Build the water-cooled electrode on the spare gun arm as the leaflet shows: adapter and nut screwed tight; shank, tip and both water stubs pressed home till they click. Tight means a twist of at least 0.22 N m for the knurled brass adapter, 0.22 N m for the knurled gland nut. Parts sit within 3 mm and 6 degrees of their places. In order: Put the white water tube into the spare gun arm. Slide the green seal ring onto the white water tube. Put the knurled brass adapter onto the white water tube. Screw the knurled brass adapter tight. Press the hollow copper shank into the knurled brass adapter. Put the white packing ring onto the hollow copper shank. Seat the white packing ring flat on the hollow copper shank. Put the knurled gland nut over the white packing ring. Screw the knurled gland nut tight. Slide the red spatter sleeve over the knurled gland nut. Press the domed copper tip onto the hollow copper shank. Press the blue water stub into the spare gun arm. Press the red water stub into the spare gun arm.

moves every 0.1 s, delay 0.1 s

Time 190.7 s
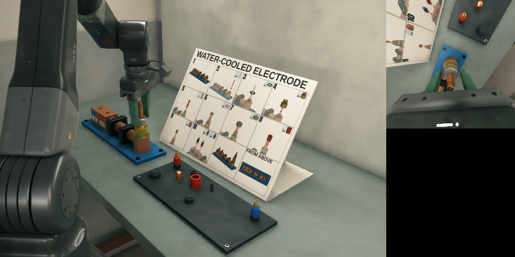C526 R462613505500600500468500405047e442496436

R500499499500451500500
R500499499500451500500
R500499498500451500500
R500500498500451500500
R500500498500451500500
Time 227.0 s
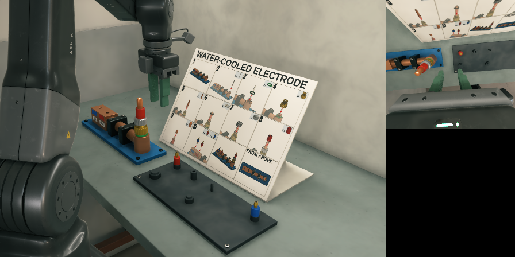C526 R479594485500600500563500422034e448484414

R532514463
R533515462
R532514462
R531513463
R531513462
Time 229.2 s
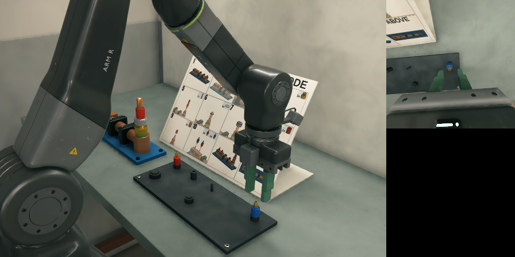C526 R532621425500600500563500422034e479489405

hold
hold
hold
R499511500
R500524501
R501527501
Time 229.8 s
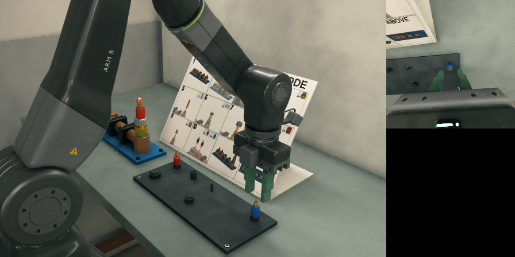C526 R532623426500600500563500422034e480490406

R500523500
R499513499
hold
hold
hold
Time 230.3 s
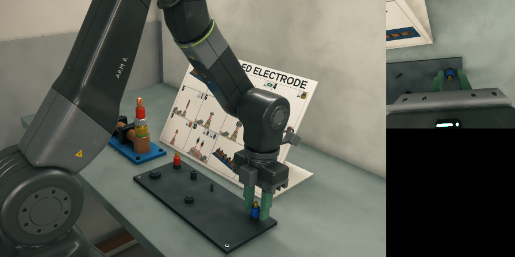C526 R533632426500600500563500422034e487495411

R499499500500500500466
hold
hold
hold
hold
hold
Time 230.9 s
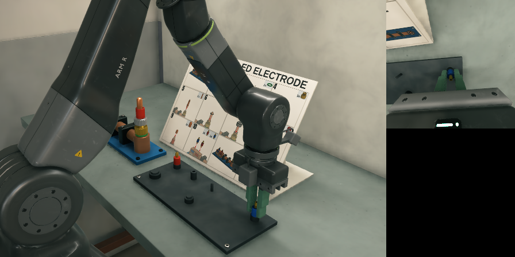C526 R533632426500600500563500422017e487495411

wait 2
R499487500
R498473502
R489469509
R479473517
R469482526
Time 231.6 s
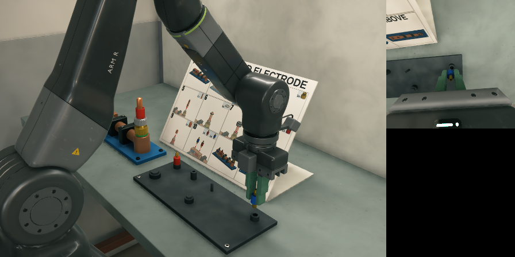C526 R531623428500600500563500422017e480490408

R463491532
R460493533
R459491533
R458491532
R457493532
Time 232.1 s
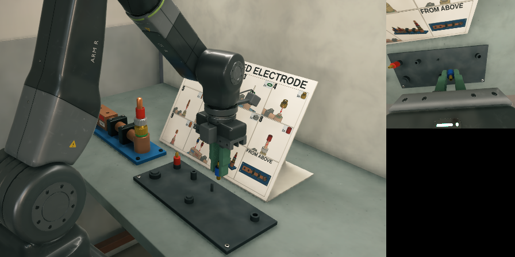C526 R511617444501600499563499422017e465486410

R458494534
R460495536
R461494537
R462494538
R462493537
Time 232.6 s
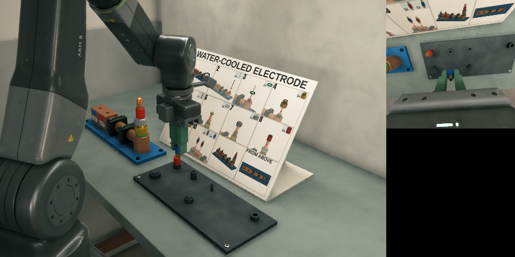C526 R488613463501600499563499422017e453485414

R461493536
R460494535
R460494536
R462493537
R465494538
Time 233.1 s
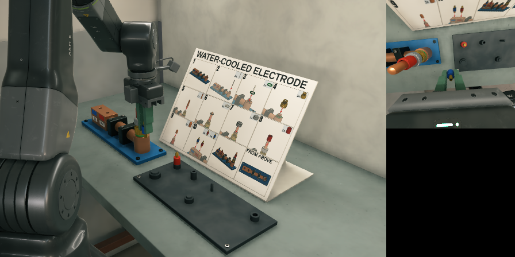C526 R466610483501600499563499422017e444487421

R467497540
R468500541
R470502543
R472503546
R475504547
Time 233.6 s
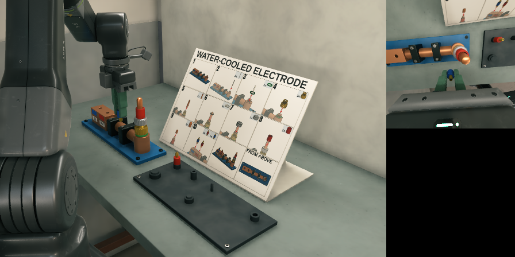C526 R448609506501600499563499422017e436494433

R478504547
R479503546
R479503545
R479504545
R480505545
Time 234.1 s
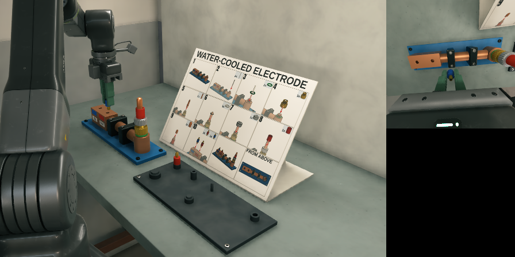C526 R434611532500600499563499422017e429509451

R482506542
R484507535
R488511522
R493515509
R498510502
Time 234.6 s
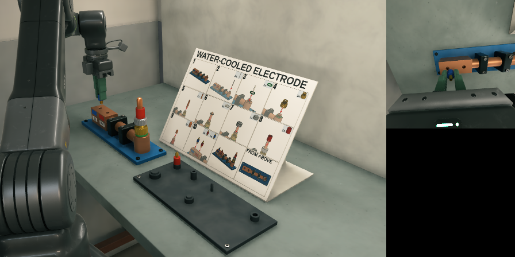C526 R425616553500600499563499422017e424527465

hold
hold
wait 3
R500499498
R501499497
hold
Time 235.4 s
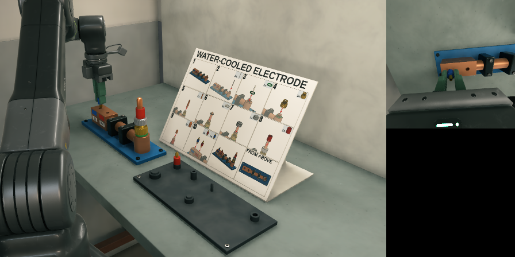C526 R424619553500600500563499422017e423529466

hold
hold
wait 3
R498499500
R496499500
R496501500
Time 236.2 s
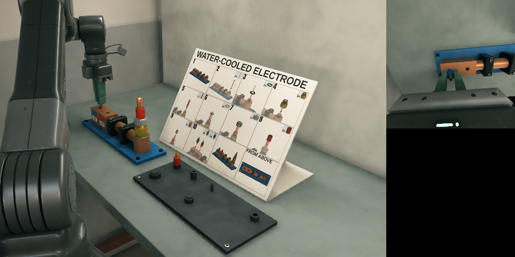C526 R424619553500600500563500422017e423529466

R498503499
R499502499
hold
hold
R499501499
R499502499
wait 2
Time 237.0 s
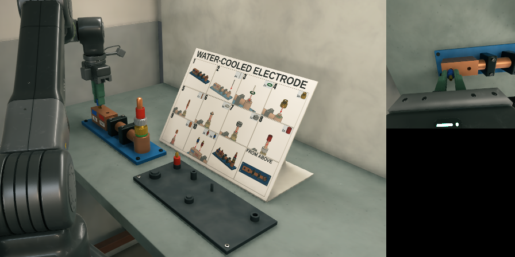C526 R423620554501600500563499422017e422530466

R499497500
R499494500
R499494499
R500496498
hold
hold
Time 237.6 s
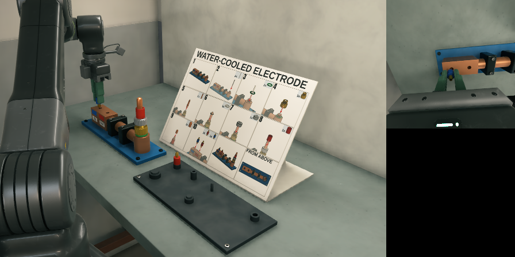C526 R423618554500600500563500422017e422529466

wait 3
R501500498
R502501498
R502503498
R500504498
hold
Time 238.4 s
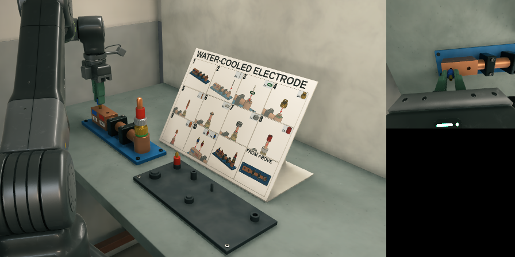C526 R423619554500600500563500422017e423529466

R500500499
hold
hold
R500503499
R499507499
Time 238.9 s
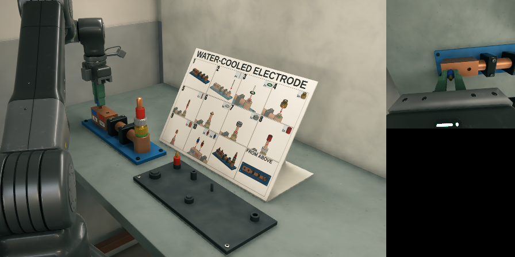C526 R423620554500600499563499422017e423530466

R499508499
R499506499
R499505499
R499505499
hold
hold
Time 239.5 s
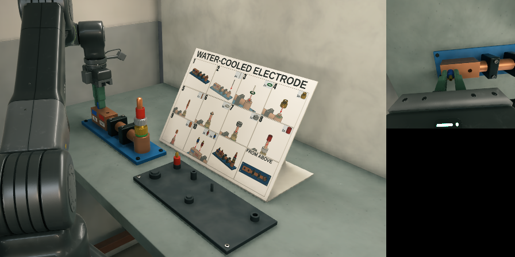C526 R423623554501600499563499422017e422531467

R499500499
R499496499
R499495499
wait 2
R499494499501500500515
R499494499501500500513
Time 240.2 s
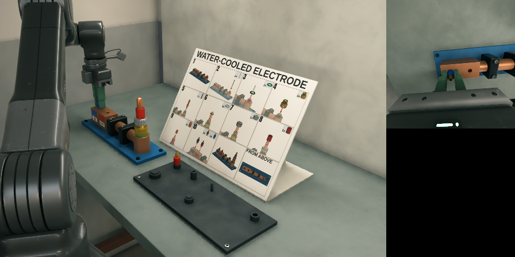C526 R423623554501600499563499422017e422531467

hold
hold
hold
hold
hold
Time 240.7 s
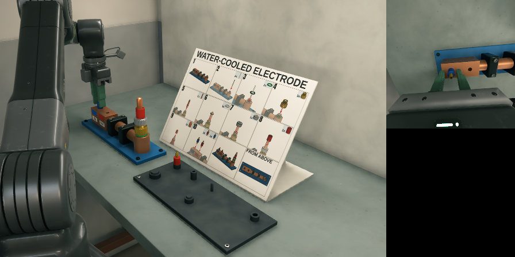C526 R423621554501600500563500422030e422530466

hold
R500486498
R500472498500500500504
R501466494
R504469487
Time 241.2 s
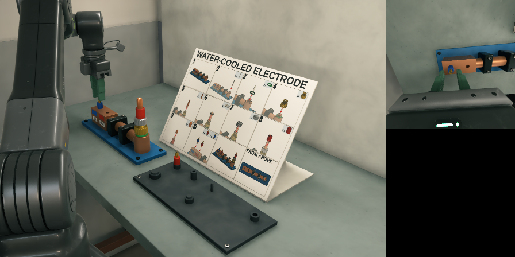C526 R423614553501600500563500422030e423528465

R511479473
R518491460
R519498453
R517499450
R516500450
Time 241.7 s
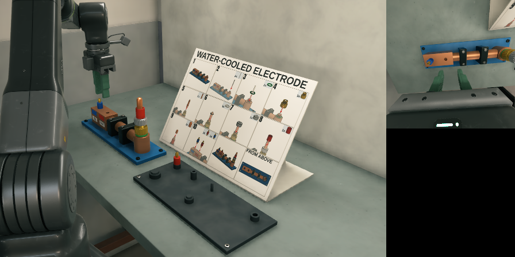C526 R431607535500600500563500422034e427511452

R518501450
R520500450
R522498451
R524499453
R527502455
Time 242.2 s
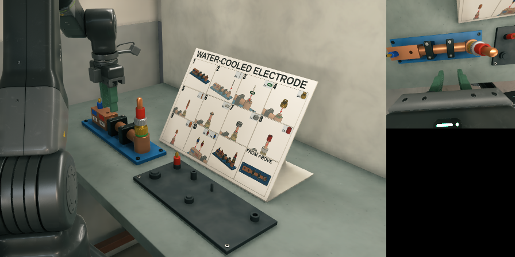C526 R442607508500600500563500422034e433495435

R533503459
R538503464
R542505470
R545508474
R547509479
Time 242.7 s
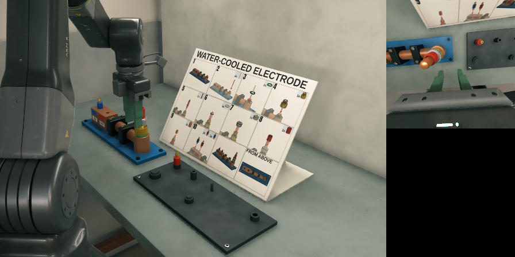C526 R463610489500600500563500422034e441489424

R547509482
R545511485
R539513487
R526516490
R513517494
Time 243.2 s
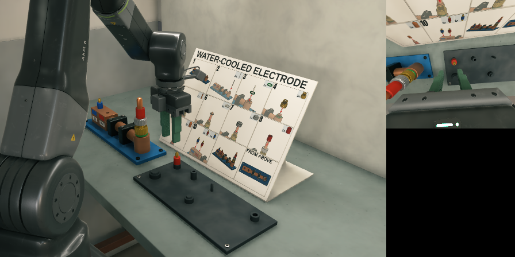C526 R486617481500600500563500422034e453490426

R504511497
R501503498
R500499498500500500500
hold
R499501499
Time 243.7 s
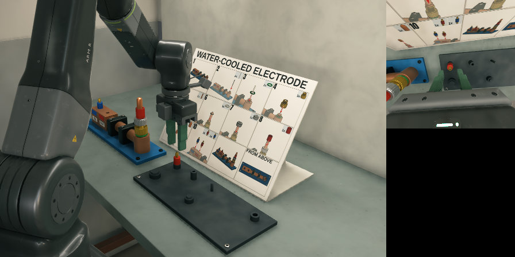C526 R488621480500600500563500422034e456492429

R500512499
R500522499
R500526500
R499522500
R499512499
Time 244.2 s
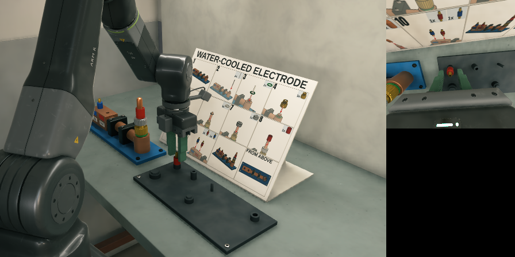C526 R488630481500600499563499422034e457496434

R500503498
hold
hold
R500499499500500500466
hold
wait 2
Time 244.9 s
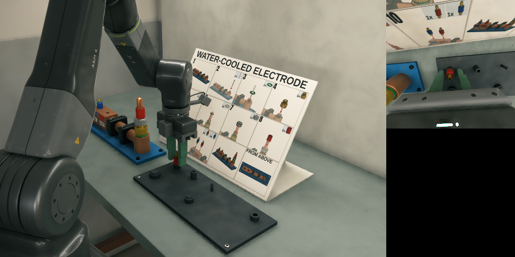C526 R488632480500600499563499422034e458498436

hold
hold
hold
hold
R499487499
R497475500
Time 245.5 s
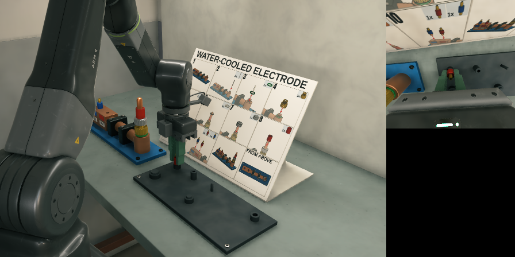C526 R488632480500600500563500422017e458498436

R489468502
R479468506
R466473510
R456480513
R453483514
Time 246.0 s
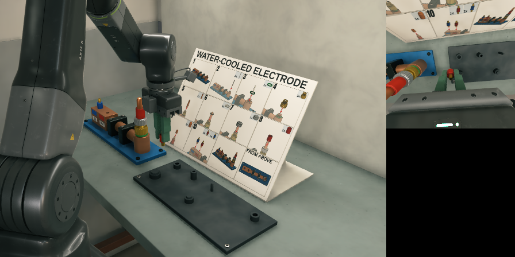C526 R477616484501600500563499422017e450491427

R454484515
R456487519
R459490525
R463494532
R467497539
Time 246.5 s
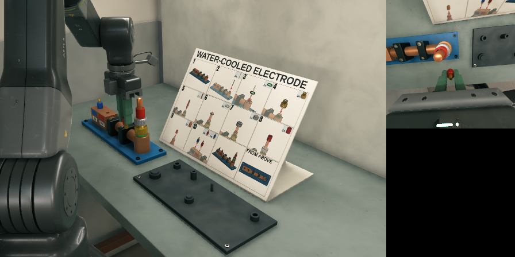C526 R452609495501600499563499422017e439490426

R474499543
R480500544
R484501544
R485503545
R484505546
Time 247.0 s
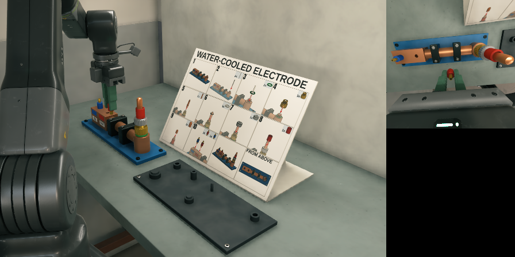C526 R439609520500600499563499422017e432499440

R484507546
R487508541
R490510534
R493514521
R496516508
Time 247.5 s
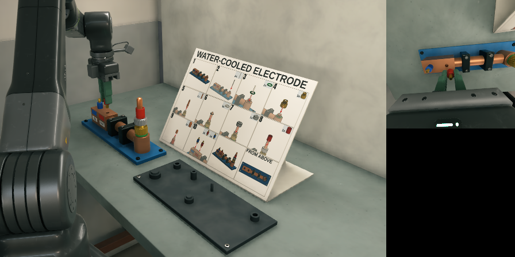C526 R431615542500600499563499422017e427516457

R499510501
hold
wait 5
R500499499
R500500500
R500502500
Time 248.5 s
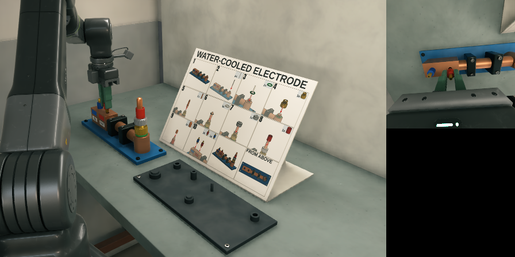C526 R431619543500600500563499422017e427519460

R500503500
hold
hold
R499505499
R498509499
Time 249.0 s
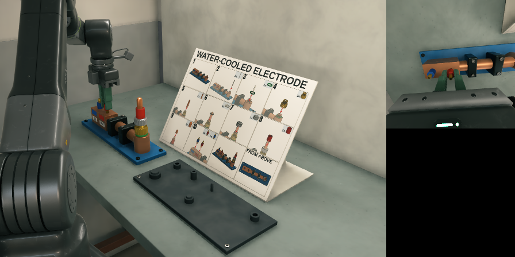C526 R431620544500600499563499422017e427520460

R498510500
R499508500
hold
hold
R499501500
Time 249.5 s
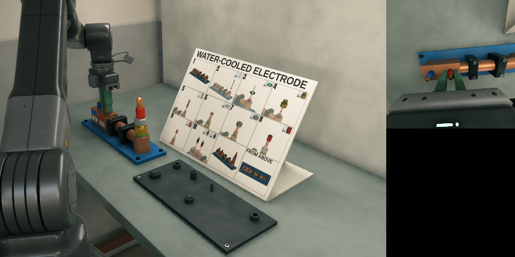C526 R431622544501600499563499422017e426522462

R498497500
R498495500
R498494500
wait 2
R498494500501500500515
R498494500501500500513
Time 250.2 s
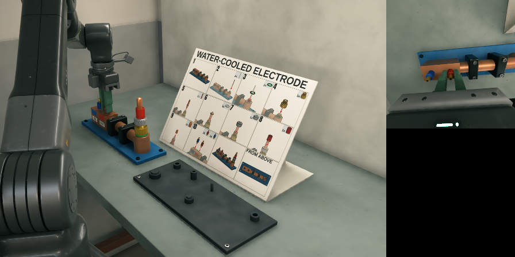C526 R431622544501600499563499422017e426521461

hold
hold
hold
hold
hold
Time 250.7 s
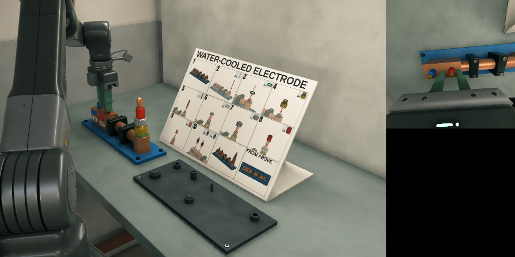C526 R430621544501600500563499422030e426521461

hold
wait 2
R500486499
R499472498
R497461496
R494456493
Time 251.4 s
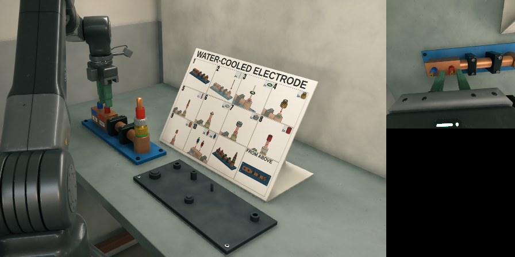C526 R430616544501600500563499422030e426518459

R488459488
R481467483
R481480483
R485490486
R492496491
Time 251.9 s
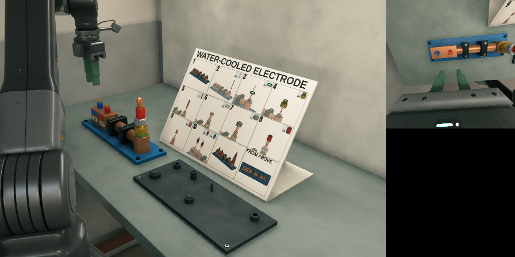C526 R423597537501600500563500422030e424508449

hold
hold
hold
R500499499
hold
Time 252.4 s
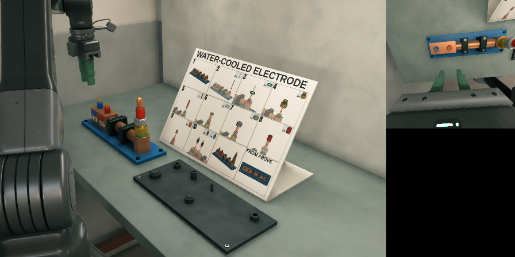C526 R421596536501600500563499422030e423507448

hold
hold
hold
hold
hold
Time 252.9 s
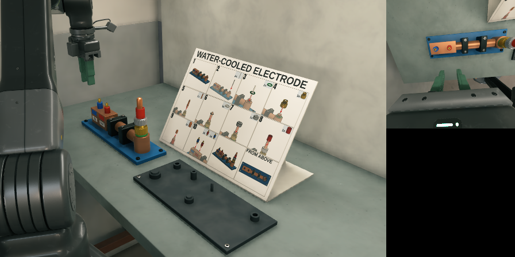C526 R421596536501600500563499422030e423507448

done
